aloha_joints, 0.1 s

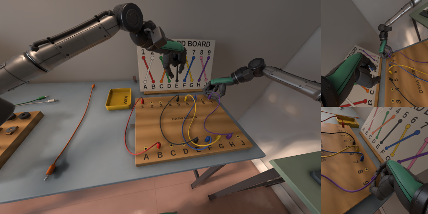R joints 103 69 -90 74 125 -64 -38, 595 -371 824, -15 22 -96, 79 61 2, 2, tips 19 34 106, 18 56 108, 6 45 62, -11 43 56, -22 42 51. L joints 105 14 -70 81 90 -55 -6, 577 -158 985, 11 -28 -95, -32 90 -30, 12, tips 16 -28 124, 15 -65 125, 6 -43 74, -10 -40 66, -21 -39 60. Torso joints 128. Base. Camera 214 -17 1164, 71 -18 -69, -19 -98 6
[1.839, 0.245, -1.223, 1.405, 1.567, -0.957, -0.097, 0.12, 0.016, -0.028, 0.124, 0.015, -0.065, 0.125, 0.006, -0.043, 0.074, -0.010, -0.040, 0.066, -0.021, -0.039, 0.060, 1.804, 1.212, -1.567, 1.284, 2.181, -1.117, -0.656, 0.02, 0.019, 0.034, 0.106, 0.018, 0.056, 0.108, 0.006, 0.045, 0.062, -0.011, 0.043, 0.056, -0.022, 0.042, 0.051, 0.128, 0.000, 0.000, 0.000]

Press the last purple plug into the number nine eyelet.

[1.841, 0.241, -1.223, 1.399, 1.568, -0.959, -0.100, 0.12, 0.015, -0.028, 0.124, 0.015, -0.064, 0.125, 0.006, -0.044, 0.074, -0.010, -0.040, 0.066, -0.021, -0.039, 0.060, 1.799, 1.210, -1.568, 1.280, 2.179, -1.115, -0.660, 0.00, 0.019, 0.040, 0.104, 0.019, 0.050, 0.105, 0.006, 0.045, 0.062, -0.011, 0.043, 0.056, -0.022, 0.042, 0.051, 0.127, 0.000, 0.000, 0.000]
